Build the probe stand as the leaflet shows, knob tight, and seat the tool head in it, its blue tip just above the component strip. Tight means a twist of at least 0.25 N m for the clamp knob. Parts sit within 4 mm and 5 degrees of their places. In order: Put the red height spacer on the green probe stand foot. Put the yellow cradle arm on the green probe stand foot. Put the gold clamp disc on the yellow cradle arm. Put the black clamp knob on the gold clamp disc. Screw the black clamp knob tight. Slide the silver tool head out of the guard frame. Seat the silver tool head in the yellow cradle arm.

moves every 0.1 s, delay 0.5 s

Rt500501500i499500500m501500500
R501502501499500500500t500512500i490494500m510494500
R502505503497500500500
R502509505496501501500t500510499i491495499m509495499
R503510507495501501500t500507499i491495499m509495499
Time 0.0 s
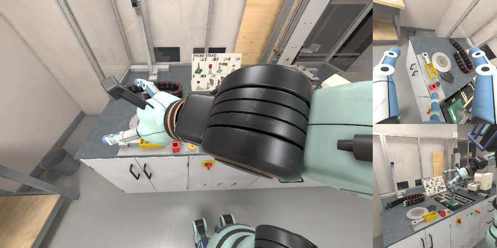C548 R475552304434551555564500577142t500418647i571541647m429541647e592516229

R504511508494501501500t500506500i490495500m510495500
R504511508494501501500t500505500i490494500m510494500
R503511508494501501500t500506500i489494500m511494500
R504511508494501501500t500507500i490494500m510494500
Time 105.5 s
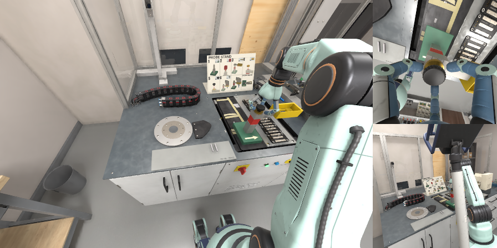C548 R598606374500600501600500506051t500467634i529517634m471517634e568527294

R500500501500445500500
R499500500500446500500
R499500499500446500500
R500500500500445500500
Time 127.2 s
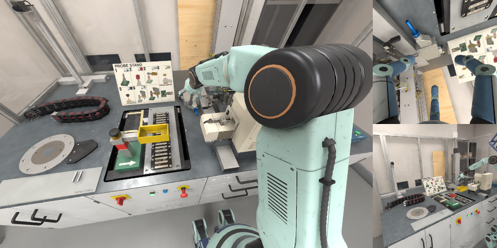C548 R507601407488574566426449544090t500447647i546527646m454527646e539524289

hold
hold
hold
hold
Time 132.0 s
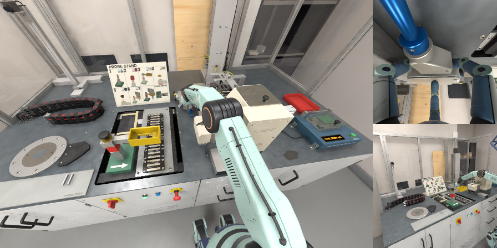C548 R502646439496579562411469533064t500455646i535522644m471516642e528569323

R495501485498506500500i470477486
R495501483498506500500i471476486
R495501483498506500500i472475485m519489492
R495501482497505500500
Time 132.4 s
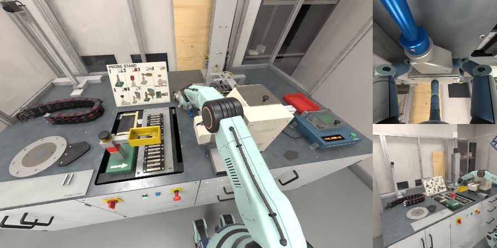C548 R502646439497578562411469534062t500456646i535522644m473516642e528568322

R496501483497504500500
R497501484498504500500i472474485m518490493
R497501486498504500500
R498501491i472473484m517491493
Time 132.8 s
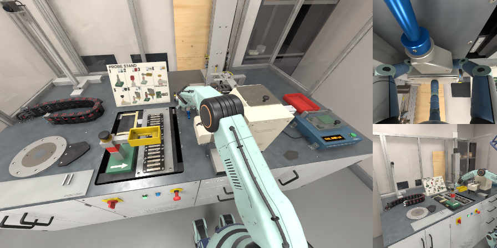C548 R500646433501578563414469540061t500456646i535523644m474515642e526563319

R500501495
hold
Rt500527492i473473485m516492494
R500502497
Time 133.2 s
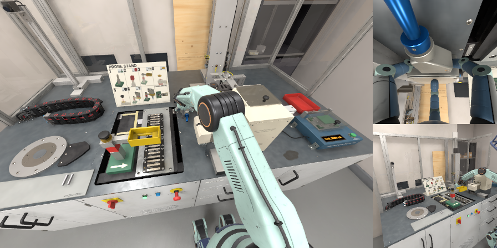C548 R498645427505578562416469545060t500456646i535522644m475514641e524559317

R499502492498501501500t500528492i473472485m515493495
R498502486498502501500
R497502481498503501500
R496502476498503501500t500526492m513493495
R497502474498503501500
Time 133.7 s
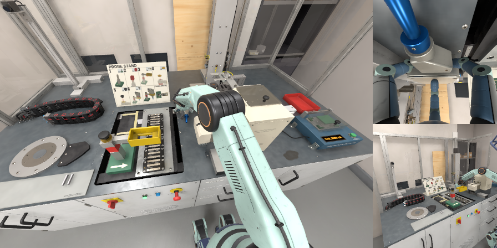C548 R498645426506578562417469546060t500456646i536522644m475514641e524558316

R497502473
R497502472497502500500i473471484m512493496
R498501471
R499501472t500527492m511494497
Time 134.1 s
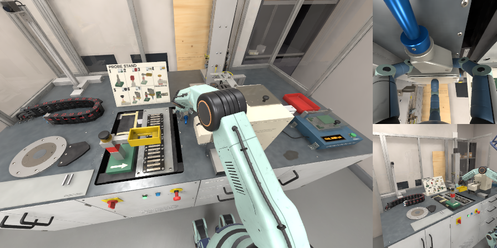C548 R497645421507578562418469548060t500456646i536522645m476514641e523554314

R499501473498501501500
R499501472
R499501472t500526493i473471484m510495498
R499501472498500500500
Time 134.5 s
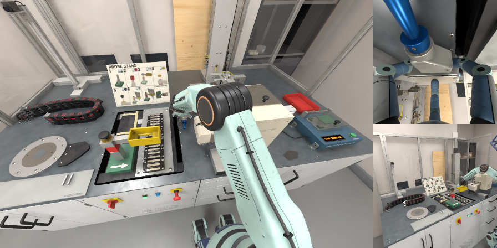C548 R496645411508578562420469551060t500456646i536521645m476514641e522548309

R500501473
R501501473
R500501473t501527492i473470484m508496498
R500501472
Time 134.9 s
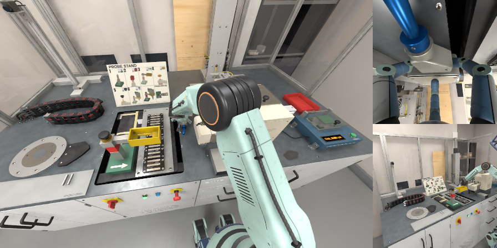C548 R495645399509578561420469551060t500456646i537521645m476514641e522541303

R501501473498499500500
R501501476
R501501479
R500501484t501527492i473471484m507496499
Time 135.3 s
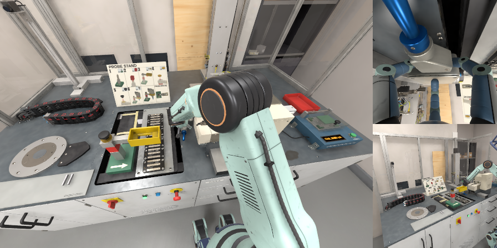C548 R495645388509578562420469551060t500456646i537521645m476514641e523536298

R500501488
hold
hold
Rt501527492m506496499
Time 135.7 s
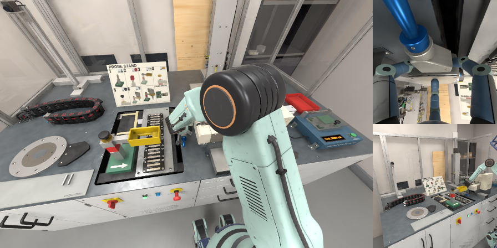C548 R495646377508578562419469550060t500456646i537521645m476514641e523531293

hold
hold
Rt501527492m505496499
hold
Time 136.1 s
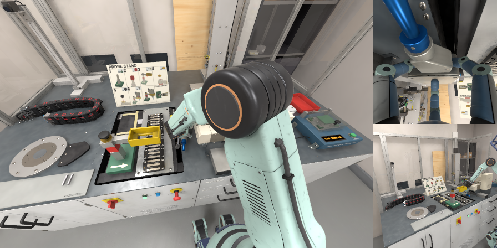C548 R495646372508578562419469550060t500456646i537521645m476514642e523530291

hold
Rt501514497i484487495m502498500
Rt500499500i500500501m501500500
Rt500498501i502501502m499501504
R500501499t500496500i504501501m497502504
Rt500493500i507502501m488506505
Ri506503500m483510503
Rt500497500i504502500m481510502
Rt500501500i501501500m490506500
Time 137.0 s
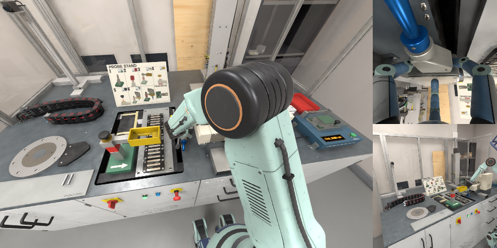C548 R495646372508579561419469550062t500454646i538523646m476514642e523530291

hold
hold
R500493501499500500500
R499488502498500500500
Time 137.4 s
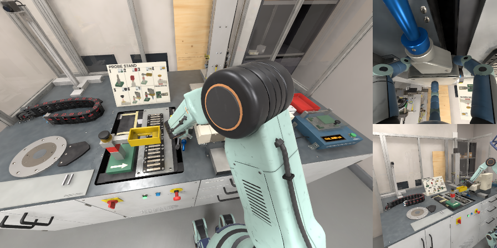C548 R495646372508579560419470551081t500447646i544525647m463521647e523530291

R499488504497499501500
R499491505495499501500
R498492507494499500500
R497493507494499500500
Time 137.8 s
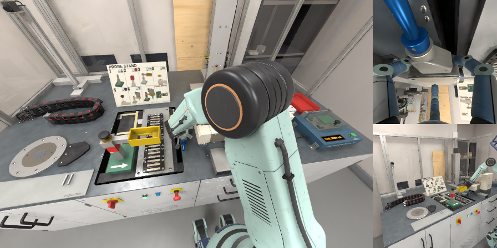C548 R495646372508579560420470551086t500449646i544525647m456525647e523530291

R497492507494499500500
R498491508494499501500
R498492508493499501500
R497491509492499501500
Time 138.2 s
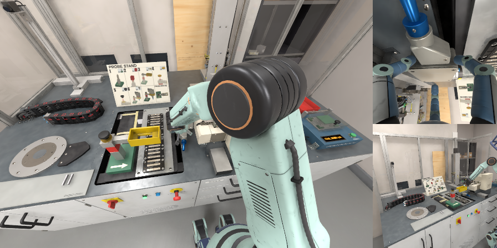C548 R494641374507583556419472552086t500449646i544525647m456525647e525528290

R496490510491498501500
R496490511491498501500
R498490516489498501500
R501490520487498501500
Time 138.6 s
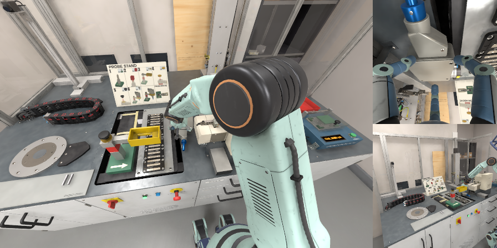C548 R493638377506588548419476553086t500449646i544525647m456525647e526528291

R504494525486498501500
R506498528487498501500
R508501528488498501500
R510503526489498501500
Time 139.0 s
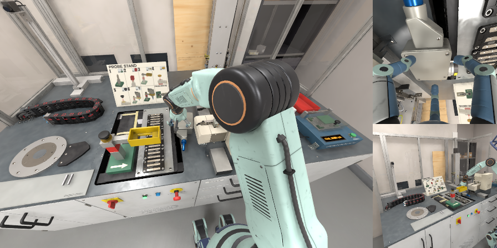C548 R492633381503593536418483554086t500449646i544525647m456526647e527530294

R509503521492498501500
R507503517494499501500
R504502512496499501500
R503501508497499500500
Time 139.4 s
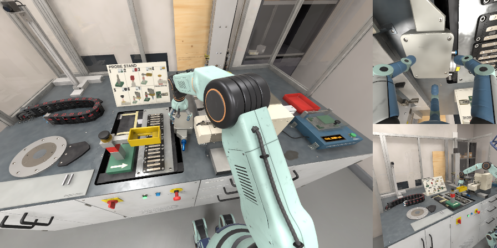C548 R493631391501599516416492554086t500449646i544525647m456526647e526541305

R502500504
hold
R500500500
hold
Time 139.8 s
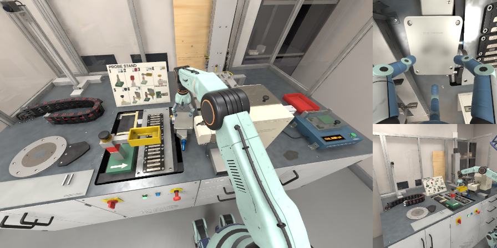C548 R497632399500600504415498553086t500449646i544525647m456526647e526556316

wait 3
Rt500497500i503502500m497502500
Rt500482500i516509500m484509500
Rt500462494i534519494m466520494
Rt500452484i543525484m460523486
Rt500462482i535520482m465520482
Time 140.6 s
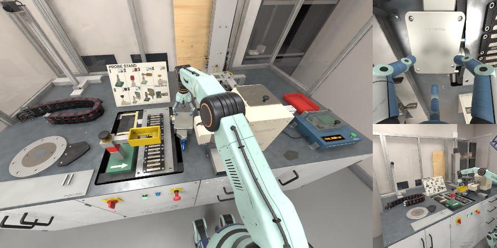C548 R497632401500600502415499552086t500449646i544525647m456526647e526561318

Rt500479487i520512486m479512486
Rt500490492
Ri503502497
hold
hold
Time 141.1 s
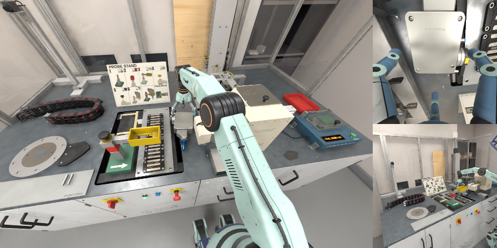C548 R497632401500600502415499552142t500412641i575543643m426543643e526561318

R500512499t500512510i489493509m511494508
R500523499
R500527499t500511509i489494508m510494507
R501526499500501500500t500506505i493496505m508495506
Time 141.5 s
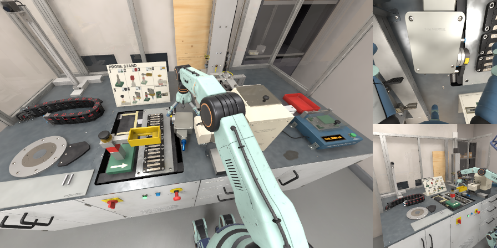C548 R497632401500600502415499552142t500391628i594554630m405555629e526561318

R501521499t500506504i495498503m505497504
R500515499t500506503i490494506m509495505
R499508500t500501500i498499501m501499501
Rt500501500i501500500
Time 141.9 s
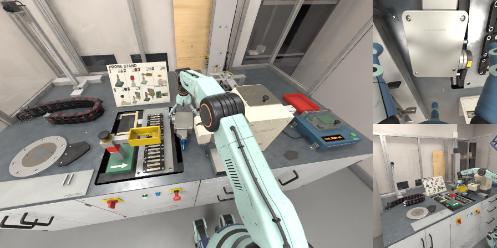C548 R497637401500600502415499552142t500400635i587550636m413551635e526562319

Rt500499500
Ri502500499
Rt500504503i495497503m505498503
Rt500506504i494497504
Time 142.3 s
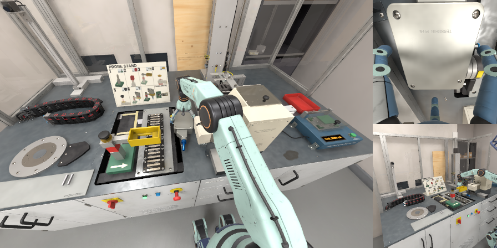C548 R498646400500600502415499553142t500408641i579546641m421546641e526564320

Rt500506503i499500500m504498503
R501500500t500504502m504498502
Ri502500499m504498503
Rt500502501m504497503
Rt500502501m503498502
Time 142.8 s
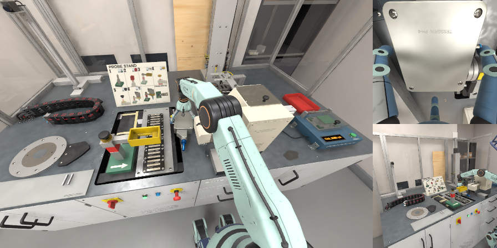C548 R497647400500600502415499553142t500409641i579546641m421545641e525565320

Rt500503502m505497501
Ri500499500m505497500
Rt500503501
Rt500503500m504498500
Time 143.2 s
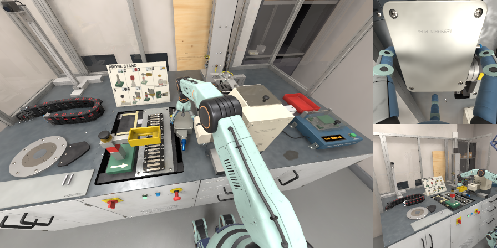C548 R497647400500600502415499553142t500415645i578546641m427543645e526565320

Rm504498500
Rt500502500m504498500
Rt500504500m504498500
Rm504498500
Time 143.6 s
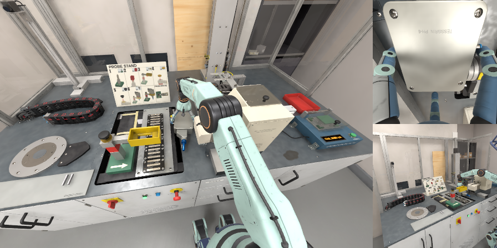C548 R497647400500600502415499553142t500418647i579546641m432539647e526565320

Rt500503500m504498500
Rt500497500m504498500
Rm504497500
Rm504497500
Rm504497500
Rm504498500
Rm504498500
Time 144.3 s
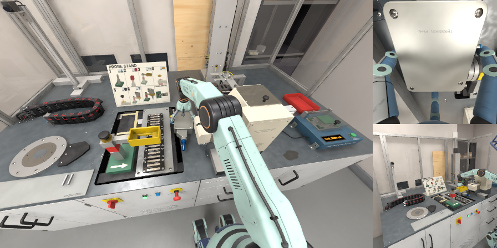C548 R498647400500600502415499553141t500423647i579546641m442534647e526565320

Rt500502500i499498501m501499500
Rt500513503i486491506m514492500
Rt500524504i471483509m528484497
Rt500531504i463477509m538479493
Ri469481506m532483494
Rt500533497i460473506m529490492
Ri460472506m529491492
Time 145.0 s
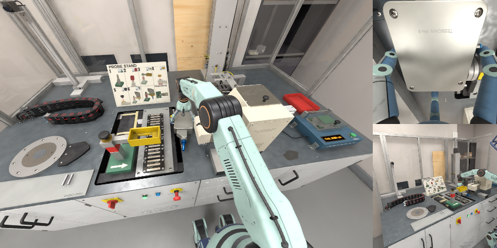C548 R497647400500600502415499553138t500422647i578546641m447530647e526565320

Ri460470506
Rt500530499i463470506m529490492
Rm511496501
Rm509497502
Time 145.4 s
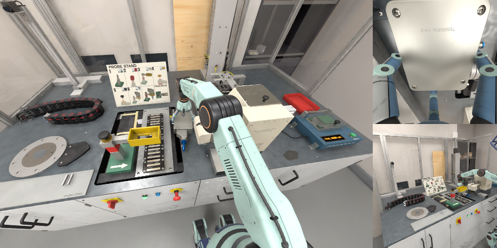C548 R498647400500600502415499553114t500430649i568542645m459519646e525564320

Rm510497502
hold
Ri464470506m512497500
Rm512497500
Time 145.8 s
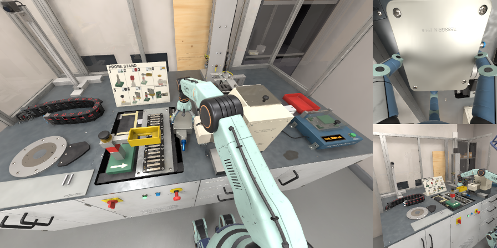C548 R498647401499600503415498553113t500432647i569543646m460521646e526564320

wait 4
R498496500
R498491500
R495482501500500499500
R492473502502500500500
R486469504505500500500
R479464505508500500500
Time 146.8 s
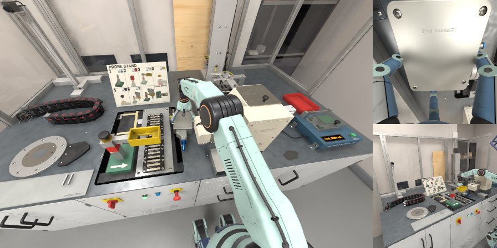C548 R498647400499600503415498552114t500432647i568544646m458520649e526564320

R470462506511500500500
R466462506513500501500
R462463505514499502500
R461461503515499503500
